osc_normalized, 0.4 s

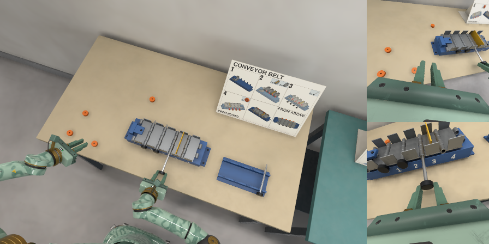R 491 -56 46, 79 0 -61, 0 -100 0, 29. L 481 292 177, 72 -26 -64, -34 -94 0, 15. Base. Camera 326 -229 1219, 35 13 -93, 34 -94 0

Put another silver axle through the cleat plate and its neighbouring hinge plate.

[0.352, 0.002, 0.002, 0.000, 0.000, 0.000, 0.99, 0.000, 0.000, 0.000, 0.000, 0.000, 0.000, 0.72, 0.000, 0.000, 0.000]
